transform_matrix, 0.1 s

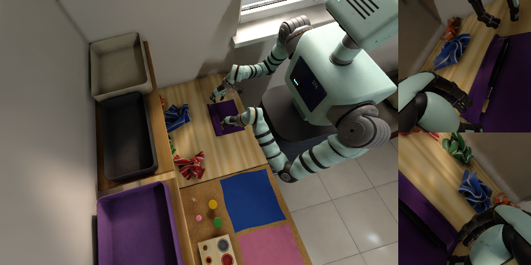R 367 -225 67, 0 0 -100, 100 -1 0, 25, tips 13 21 104, 18 58 105, 4 58 105. L 359 -46 69, 0 0 -100, -86 51 0, 25, tips 13 -20 105, 18 -58 105, 4 -58 105. Base. Camera 568 332 955, -4 -40 -92, -96 25 -7
right matrix: 0.008 1.000 -0.003 0.367 1.000 -0.008 0.005 -0.225 0.005 -0.003 -1.000 0.067; gripper: 0.025; thumb: 0.013 0.021 0.104; index: 0.018 0.058 0.105; middle: 0.004 0.058 0.105
left matrix: -0.508 -0.861 0.004 0.359 -0.861 0.508 -0.001 -0.046 -0.001 -0.004 -1.000 0.069; gripper: 0.025; thumb: 0.013 -0.020 0.105; index: 0.018 -0.058 0.105; middle: 0.004 -0.058 0.105
base: 0.000 0.000 0.000

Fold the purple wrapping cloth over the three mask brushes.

right matrix: 0.009 1.000 -0.002 0.369 1.000 -0.009 0.004 -0.223 0.004 -0.002 -1.000 0.065; thumb: 0.013 0.019 0.104; index: 0.018 0.060 0.105; middle: 0.004 0.060 0.105
left matrix: -0.508 -0.861 0.004 0.361 -0.861 0.508 -0.001 -0.048 -0.001 -0.004 -1.000 0.067; thumb: 0.013 -0.019 0.105; index: 0.018 -0.059 0.105; middle: 0.003 -0.059 0.105
